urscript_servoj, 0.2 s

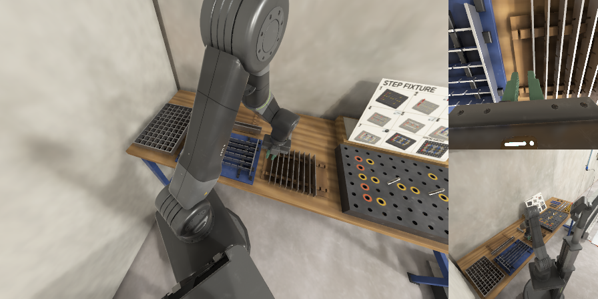R joints 75 37 100 0 43 -25, 109 -431 60, 0 0 -100, -76 -65 0, 15. Torso joints 480. Base. Head -32 54. Camera -108 -41 659, 50 -30 -81, -52 -85 0
servoj([1.3053, 0.6448, 1.7481, 0.0025, 0.7468, -0.4389])
rq_move(220)
set_torso([0.480])
set_base([0.000, 0.000, 0.0000])
set_head([-0.5510, 0.9477])

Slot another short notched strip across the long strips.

servoj([1.3430, 0.6748, 1.7199, -0.0052, 0.7438, -0.4712])
